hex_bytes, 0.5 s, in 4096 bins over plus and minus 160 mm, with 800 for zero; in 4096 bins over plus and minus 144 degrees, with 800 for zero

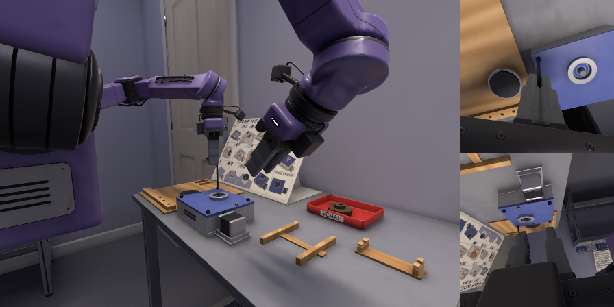R 52 78 399, -43 71 56, -79 0 -61, 24. L -52 112 665, 0 100 0, 17 0 -99, 4. Base. Camera 253, 0 14 99, 100 2 0

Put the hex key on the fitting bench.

800800800800800800BFB8038127937FE7FF783FF8800800800
